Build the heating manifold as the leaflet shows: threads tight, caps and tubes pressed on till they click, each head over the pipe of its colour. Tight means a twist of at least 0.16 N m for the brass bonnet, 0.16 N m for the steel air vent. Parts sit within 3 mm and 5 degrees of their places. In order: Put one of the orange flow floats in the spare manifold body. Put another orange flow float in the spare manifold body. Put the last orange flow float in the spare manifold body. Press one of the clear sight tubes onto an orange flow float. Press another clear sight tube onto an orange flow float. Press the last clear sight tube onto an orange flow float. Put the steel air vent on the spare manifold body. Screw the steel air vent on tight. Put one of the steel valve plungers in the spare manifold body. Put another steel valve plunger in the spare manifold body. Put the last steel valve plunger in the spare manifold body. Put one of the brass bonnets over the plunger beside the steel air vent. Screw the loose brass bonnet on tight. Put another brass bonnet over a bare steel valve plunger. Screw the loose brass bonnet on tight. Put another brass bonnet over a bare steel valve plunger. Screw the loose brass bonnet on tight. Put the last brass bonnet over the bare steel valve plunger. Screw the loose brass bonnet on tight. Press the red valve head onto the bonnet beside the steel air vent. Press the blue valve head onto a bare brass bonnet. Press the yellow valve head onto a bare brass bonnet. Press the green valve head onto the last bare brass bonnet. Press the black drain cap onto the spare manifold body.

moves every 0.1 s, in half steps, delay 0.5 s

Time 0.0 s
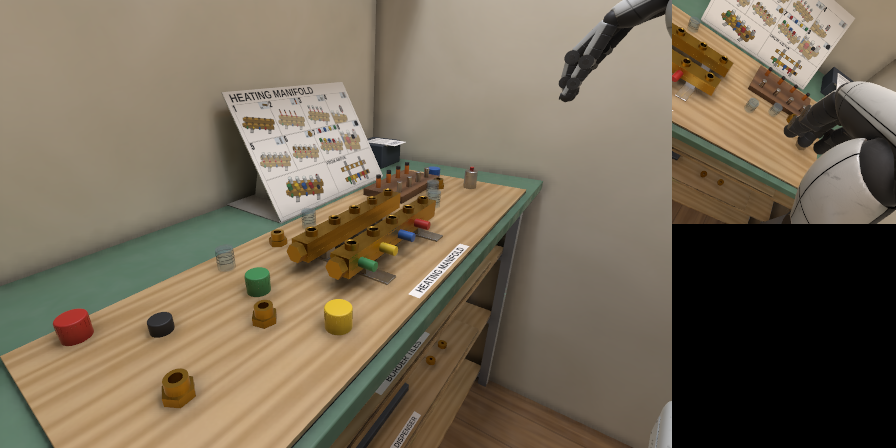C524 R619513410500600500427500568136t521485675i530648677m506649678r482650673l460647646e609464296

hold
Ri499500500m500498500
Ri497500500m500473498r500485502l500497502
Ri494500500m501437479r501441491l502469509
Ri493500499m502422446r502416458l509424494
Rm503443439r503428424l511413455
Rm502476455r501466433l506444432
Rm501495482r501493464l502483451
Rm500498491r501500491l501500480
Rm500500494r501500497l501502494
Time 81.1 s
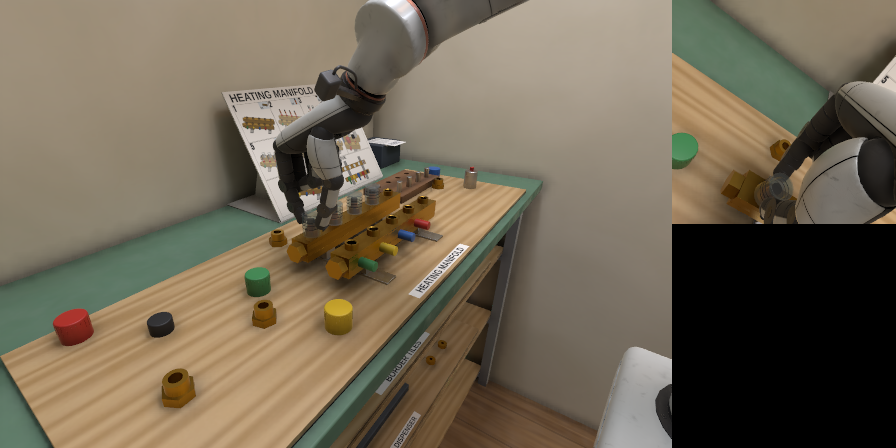C524 R489555386499600500422499563010t521544676i522586678m509564589r486561580l469559572e606464321

hold
R503500500499500499500t503521494i503479493
R501498501499498499500t501510498i501491498
R501498501t500499500i500499500
R501496499t500499500i500501500
R503492500t500499500i500501500
R503486503t500498499i500502499
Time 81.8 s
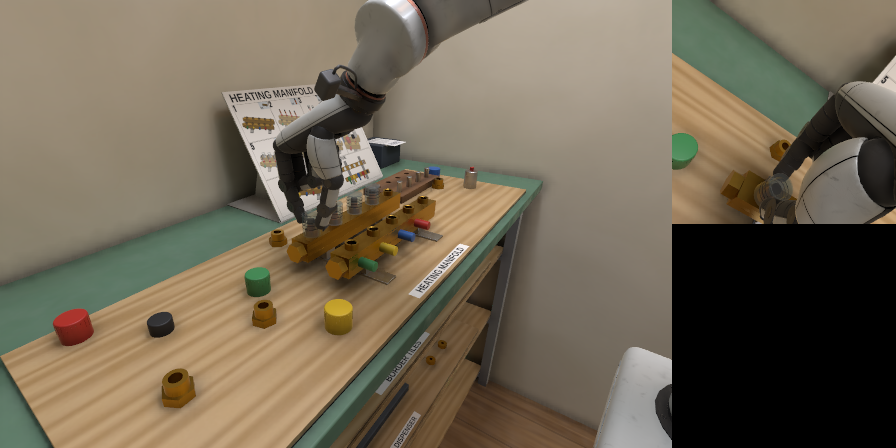C524 R489555386499600500422499563010t521544676i522586678m509564589r486561580l469559572e606464321

R506472505t500496499i500503499
R513462512t500498500m500500503r500499502l500499502
R537460533500498500500t500494500i499508500m500501505r500500504l501497504
R561468555t500492500i499511500m500498509r500499506l501497507
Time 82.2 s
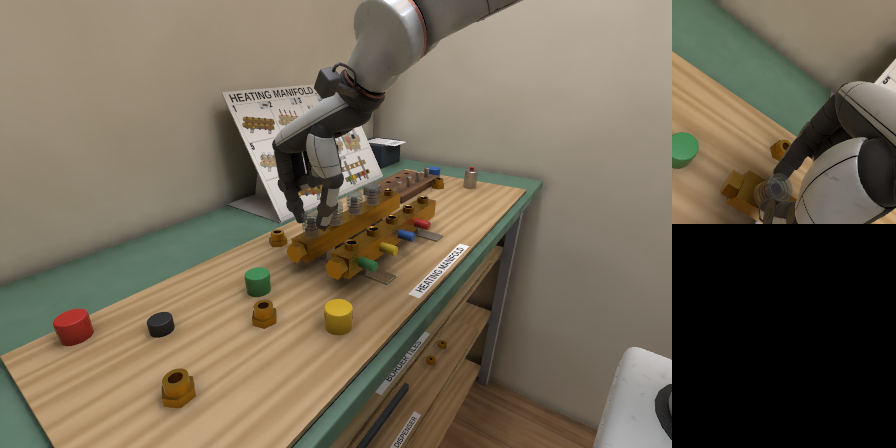C524 R489555386500600500422500562013t521542677i522588679m509564589r486561580l469559572e606464322

R573482568500498500500t500494500m500495508r500499504l500499505
R576494571i500504500m499498508r500496506l500499503
R578500572499498499500m499500507r500498506l500500502
R576498573r500498506l501500502
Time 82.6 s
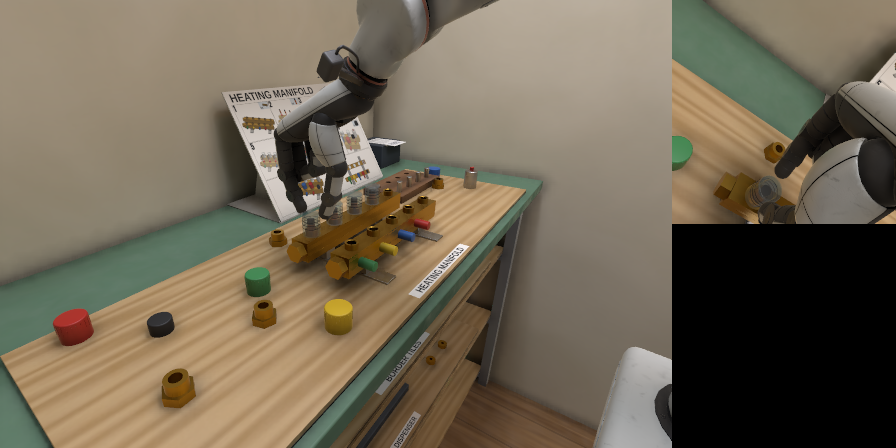C524 R491550388500600500422500562018t521538676i522591678m509564590r486561580l469559573e607464321

R576496573501498499500l501500502
R578496575501496499500r500500503l501500502
R576498573l500500503
R579500576501498499500
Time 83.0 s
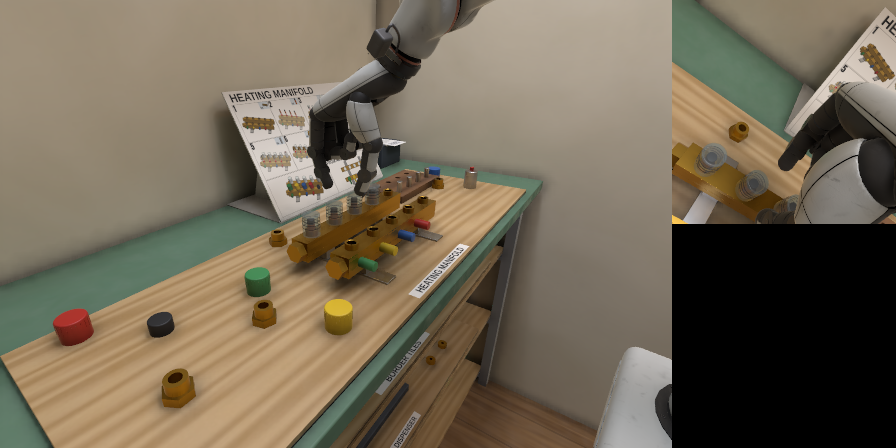C524 R505546401500600500421500561028t521532676i521601678m509560600r486559586l469556579e612464319

R579500573501498499500l500500502
R581500572
R576498571501498499500
R575498572
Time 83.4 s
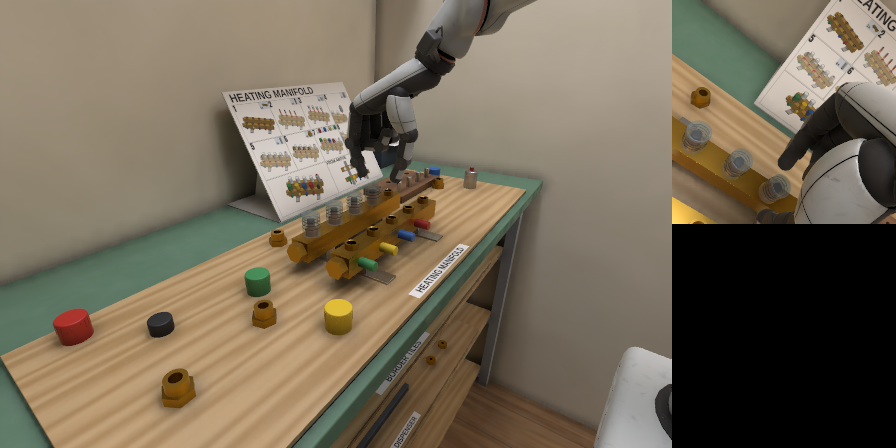C524 R521545417499600499419500559029t521532676i521602678m509561604r486557593l470556582e611464320

R576500573500498497500
R576502571500498497500
R575500569501498499500
R578496572501498499500
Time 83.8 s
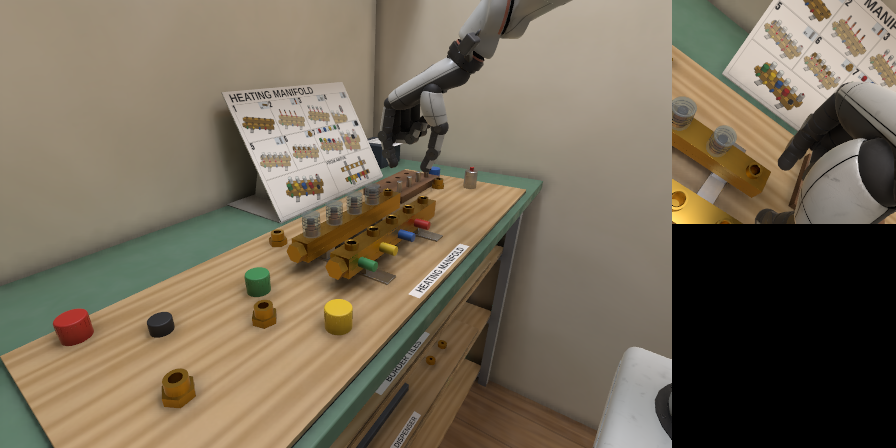C524 R539545433499600499418500558029t521532676i521602678m509561605r486557594l469556584e610464326

R578496572501498499500
R576500571501498499500
R576506571501498499500
R573514568500498500500
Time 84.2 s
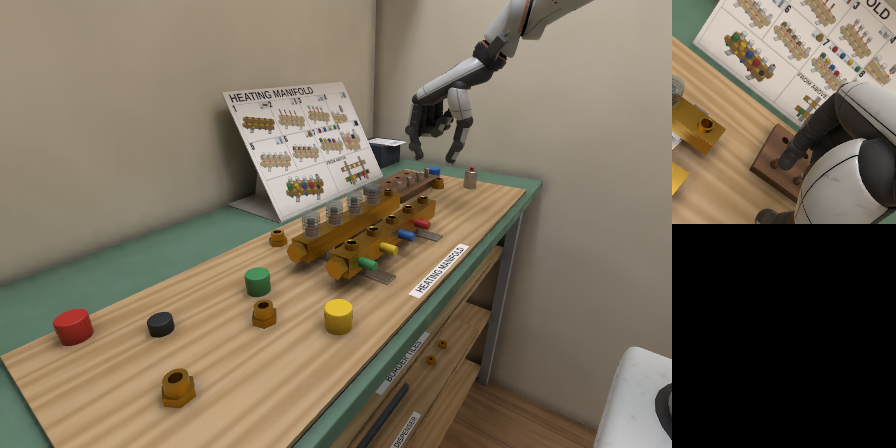C524 R555545449500600499417500556029t521532676i521602678m509561605r486557594l469556584e609466336

R566528564
R556538555501498499500
R533536532
R513526509
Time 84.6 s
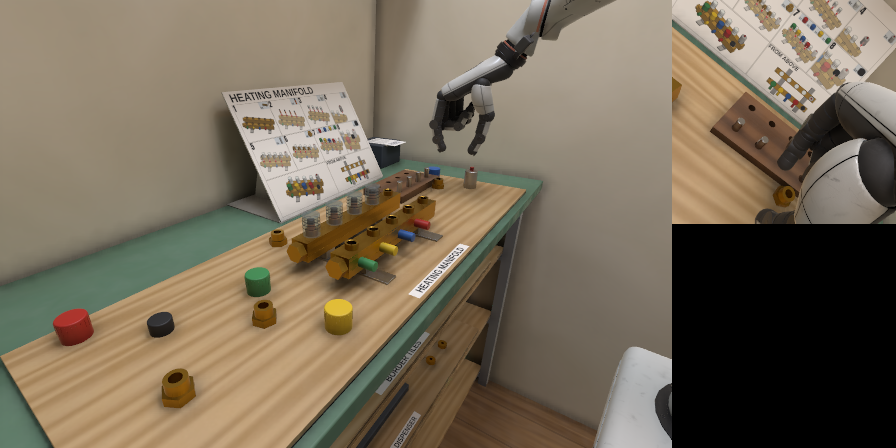C524 R572545465500600500416500554029t521532676i521602678m509561605r486557594l469556584e611470350

R503514500
hold
hold
hold
